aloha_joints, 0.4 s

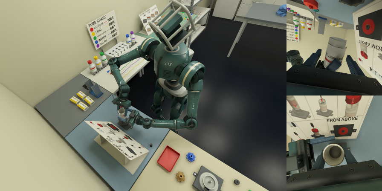R joints 78 24 -87 100 -123 74 55, 514 -13 173, 42 19 -89, 41 -91 0, 51. L joints 29 30 -48 93 -59 24 99, 511 -13 169, 41 -91 -3, 91 41 0, 80. Torso joints 492. Base. Camera 664 555 1060, -33 -53 -78, -78 62 -8
[0.503, 0.517, -0.843, 1.619, -1.031, 0.418, 1.735, 0.73, 1.365, 0.424, -1.513, 1.754, -2.144, 1.289, 0.951, 0.47, 0.492, 0.000, 0.000, 0.000]

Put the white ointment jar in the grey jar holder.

[0.461, 0.570, -0.807, 1.666, -1.003, 0.438, 1.717, 0.73, 1.366, 0.423, -1.513, 1.755, -2.144, 1.289, 0.952, 0.38, 0.493, 0.000, 0.000, 0.000]
